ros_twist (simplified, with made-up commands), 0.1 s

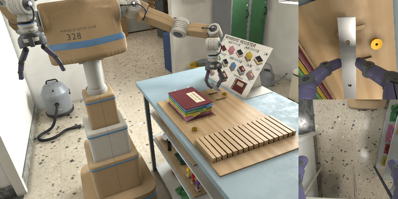R 470 -217 395, 0 0 -100, 0 100 0, 126, tips 0 -74 146, 0 74 147. L 343 614 78, 11 -1 -99, 28 96 2, 18, tips 0 18 146, 0 -16 146. Base. Camera 1420 -110 679, -85 26 -46, 34 93 -10

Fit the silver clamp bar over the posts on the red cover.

right_twist: {linear: {x: 0.000, y: 0.000, z: 0.000}, angular: {x: 0.00, y: 0.00, z: 0.00}}
right_gripper: {position: 0.126}
right_thumb: {thumb_x: 0.000, thumb_y: 0.000, thumb_z: 0.000}
right_index: {index_x: 0.000, index_y: 0.000, index_z: 0.000}
left_twist: {linear: {x: -0.023, y: -0.037, z: 0.011}, angular: {x: -0.07, y: -0.08, z: -0.26}}
left_gripper: {position: 0.003}
left_thumb: {thumb_x: 0.000, thumb_y: 0.000, thumb_z: 0.000}
left_index: {index_x: 0.000, index_y: 0.000, index_z: 0.000}
cmd_vel: {linear: {x: 0.000, y: 0.000}, angular: {z: 0.00}}
